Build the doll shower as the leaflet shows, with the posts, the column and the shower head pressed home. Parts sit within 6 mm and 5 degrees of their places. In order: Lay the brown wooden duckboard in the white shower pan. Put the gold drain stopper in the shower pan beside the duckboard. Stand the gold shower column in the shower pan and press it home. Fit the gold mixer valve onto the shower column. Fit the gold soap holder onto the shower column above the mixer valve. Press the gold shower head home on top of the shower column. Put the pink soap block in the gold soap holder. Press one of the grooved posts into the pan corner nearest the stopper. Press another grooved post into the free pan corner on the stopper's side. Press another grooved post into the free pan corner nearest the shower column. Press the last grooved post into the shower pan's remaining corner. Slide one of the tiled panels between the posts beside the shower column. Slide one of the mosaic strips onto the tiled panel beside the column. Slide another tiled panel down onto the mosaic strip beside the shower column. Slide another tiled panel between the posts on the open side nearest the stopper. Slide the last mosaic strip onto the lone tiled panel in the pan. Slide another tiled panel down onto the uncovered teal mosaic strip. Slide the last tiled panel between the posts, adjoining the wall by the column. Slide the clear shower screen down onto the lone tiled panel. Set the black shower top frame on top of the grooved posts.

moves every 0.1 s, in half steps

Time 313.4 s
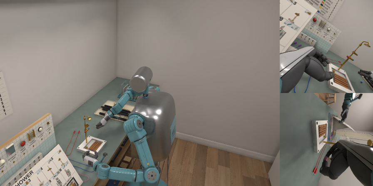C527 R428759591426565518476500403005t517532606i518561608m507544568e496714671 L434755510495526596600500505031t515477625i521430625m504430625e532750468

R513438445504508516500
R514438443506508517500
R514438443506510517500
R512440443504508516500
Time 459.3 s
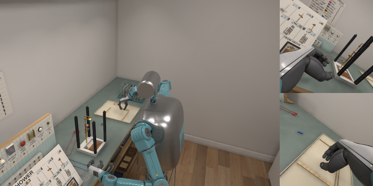C527 R474760665495599486406500533015t515532624i521562625m504564625e571695670 L446755491495526596600500505031t515477625i521430625m504430625e544750448

R536518569517500494500t500498500i500501500m499500500
R531516556515500494500t500503499i500498499m500499499
R521510540511500495500t500497501i500502501m500499500
R515506527508500498500t500503500i500498500
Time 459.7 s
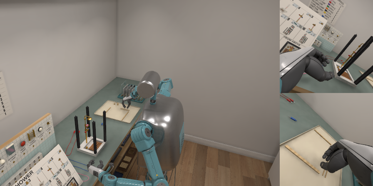C527 R482764679499600497405500533012t515534623i521560624m504562625e574691670 L446755491495526596600500505031t515477625i521430625m504430625e544750448

R507502513504500499500t501509498i500494499m500496499
Rt502517494i500489496m500494498
R500500500t500496501i500503501m500501500
Rt499491503m500503501
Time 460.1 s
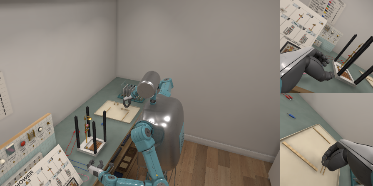C527 R483764682500600500405500533000t516543621i521555623m504558624e574691670 L446755491495526596600500505031t515477625i521430625m504430625e544750448

R500500500
R500494500e502496500 L500494500e500494498
R500482498e504486499 L500482500e501484496
R500466498e504476499 L502468500e500472494
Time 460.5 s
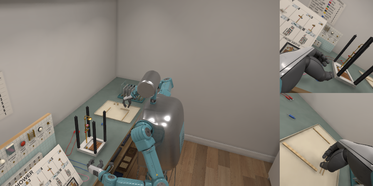C527 R483762682500600500405500533013t515533624i521562625m504561625e574689670 L446753491495526596600500505031t515477625i521430625m504430625e544749448

R502458500e505470497 L502458500e502464491
R500448500500500502500e507466496 L500450500e501460487
R500450500e505466497 L500450500500500502500e499460490
R500456500e503470497 L500456500e500462494
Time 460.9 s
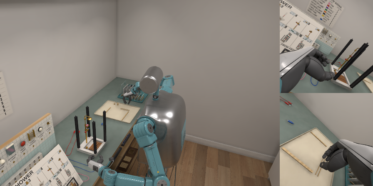C527 R483752682499600500405499533014t515533624i521562625m504561625e576682669 L446743491495526597600500505031t515477625i521430625m504430625e545741445

R500460500e501472498 L500460500e500462494
R500460500e501472498 L500458500e499462494
R500460500e501470498 L500460500e499462496
R500462500e501470498 L500462500e499462496
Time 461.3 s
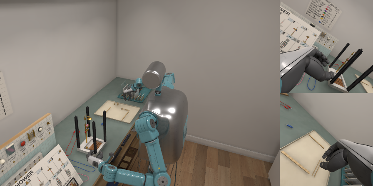C527 R483743682499600500405500533014t515533624i521562625m504561625e576676668 L446734491495525597600501505031t515477625i521430625m504430625e545733444

R500460500e501470498 L500460500e499460494
R500458500e501470498 L498458500e499460494
R500460500e501470498 L500460500e499460496
R500458500e501470498 L500458500e501460496
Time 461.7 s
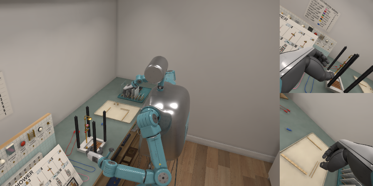C527 R483734682499600500405499533014t515533624i521562625m504561625e577670668 L446726491495526597600501505031t515477625i521430625m504430625e544724443

R500458500e501470498 L500458500500500498500e500460494
R500460500e500470498 L500460500e499460494
R500462500e500470498 L500462500e499460496
R500464500e499472496 L500464500e499460496
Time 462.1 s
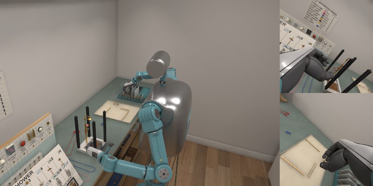C527 R483726682499600500405500533014t515533624i521562625m504561625e577663667 L446717491496526597600500505031t515477625i521430625m504430625e544715442

R500472500500500498500e497476497 L500470500e500462500
R500484500e497486497 L500482500e500472500
L498494500
hold
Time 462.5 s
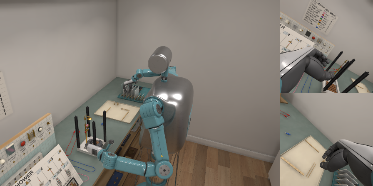C527 R483722682500600499405501532014t515533624i521562625m504561625e577660667 L446713491496526597600500505031t515477625i521430625m504430625e544710442

hold
hold
hold
B501498500
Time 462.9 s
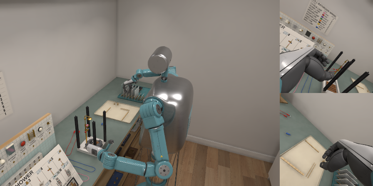C527 R483722682500600499405500533014t515533624i521562625m504561625e577660667 L446713491496526597600500505031t515477625i521430625m504430625e544710442

B503488500
B506474500
B509463500
B510461500
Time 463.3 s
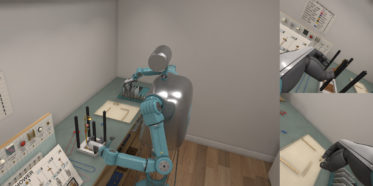C527 R484721692500600500405500533014t515533624i521562625m504561625e578660677 L447713501496526597600500505031t515477625i521430625m504430625e545710452

B508469500
B504485500
hold
B499501500
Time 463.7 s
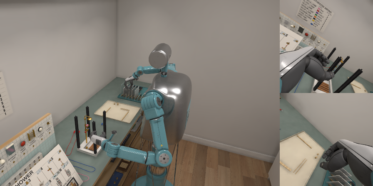C527 R485722702500600499405501533014t515533624i521562625m504561625e579660686 L448713511495526596600500505031t515477625i521430625m504430625e546710461

B500499500
B501497500
B501496500
B501495500
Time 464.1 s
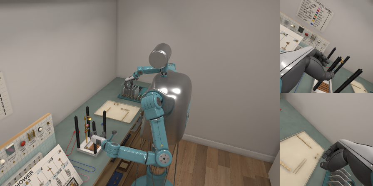C527 R485722702500600499405500533014t515533624i521562625m504561625e579660687 L448713511496526596600500505031t515477625i521430625m504430625e546710462

B502494500
B502493500
B502492500
B502492500
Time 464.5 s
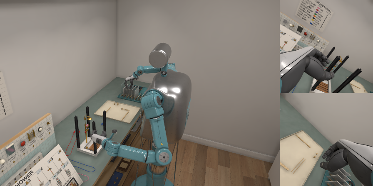C527 R485722704500600499405500533014t515533624i521562625m504561625e579660690 L448713514496526597600500505031t515477625i521430625m504430625e546710465

B502491500
B502491500
B502491500
B503490500
